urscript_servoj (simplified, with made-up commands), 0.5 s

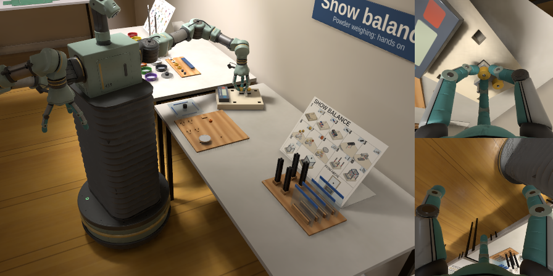R joints 126 67 -95 123 -112 134 100, 339 -328 305, 0 0 -100, 0 100 0, 142, tips 0 -82 147, 71 41 147, -71 41 147. L joints 74 106 -91 83 -106 82 80, 221 718 66, 8 2 -100, -62 79 -4, 20, tips 0 19 146, 15 -9 146, -16 -9 146. Torso joints 280. Base. Camera 1520 -663 1029, -62 54 -58, 64 77 2
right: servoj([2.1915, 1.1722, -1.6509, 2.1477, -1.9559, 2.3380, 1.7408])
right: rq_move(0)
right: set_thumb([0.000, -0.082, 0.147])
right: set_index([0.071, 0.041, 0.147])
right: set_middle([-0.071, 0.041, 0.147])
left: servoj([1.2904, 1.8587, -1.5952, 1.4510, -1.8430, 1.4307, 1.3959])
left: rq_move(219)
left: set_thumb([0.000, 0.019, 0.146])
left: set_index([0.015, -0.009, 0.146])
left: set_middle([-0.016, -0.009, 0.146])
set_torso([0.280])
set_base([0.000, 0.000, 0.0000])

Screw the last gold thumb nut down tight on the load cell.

right: servoj([2.1855, 1.1741, -1.6500, 2.1529, -1.9558, 2.3315, 1.7466])
left: servoj([1.2316, 1.8563, -1.5701, 1.4486, -1.8038, 1.3907, 0.1981])
left: rq_move(247)
left: set_thumb([0.000, 0.013, 0.144])
left: set_index([0.009, -0.001, 0.143])
left: set_middle([-0.008, -0.008, 0.143])
set_torso([0.282])
set_base([0.000, 0.000, 0.0001])
